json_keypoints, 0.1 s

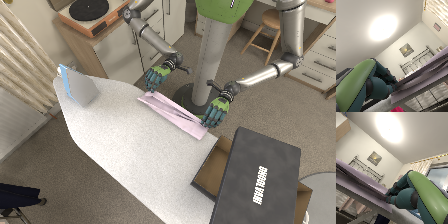R 537 -101 902, 86 -10 -50, 50 -5 86, 0, tips 14 42 125, 22 50 126, 4 50 126, -13 49 122, -28 51 109. L 569 185 903, 87 -9 -48, -48 4 -88, 0, tips 13 -44 124, 22 -50 125, 4 -51 125, -13 -49 121, -28 -51 109. Camera 900 217 1588, -39 -25 -89, -51 86 -2
{"right": {"points": [433.6, -89.5, 962.4, 531.7, -100.5, 893.5, 541.7, -101.4, 910.8], "thumb": [13.7, 42.3, 125.4], "index": [21.9, 50.2, 125.7], "middle": [3.7, 49.9, 126.0], "ring": [-12.6, 49.2, 121.5], "little": [-27.7, 51.5, 109.3]}, "left": {"points": [464.4, 196.0, 961.3, 564.1, 185.3, 894.7, 573.8, 184.6, 912.2], "thumb": [13.2, -43.9, 123.6], "index": [22.2, -49.8, 125.4], "middle": [3.7, -50.6, 125.4], "ring": [-12.7, -49.2, 121.4], "little": [-27.7, -50.6, 109.4]}}

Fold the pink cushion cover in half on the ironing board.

{"right": {"points": [433.6, -89.5, 965.8, 528.5, -100.2, 891.2, 545.1, -101.8, 919.9], "thumb": [14.7, 31.0, 124.4], "index": [21.0, 62.2, 126.1], "middle": [4.2, 61.6, 125.5], "ring": [-12.4, 60.9, 121.6], "little": [-28.2, 62.7, 109.2]}, "left": {"points": [464.4, 195.6, 964.4, 561.3, 185.1, 892.6, 576.5, 183.9, 920.2], "thumb": [15.2, -31.3, 124.0], "index": [21.3, -61.0, 125.3], "middle": [3.7, -60.9, 124.9], "ring": [-12.7, -61.9, 121.5], "little": [-28.2, -65.4, 109.9]}}
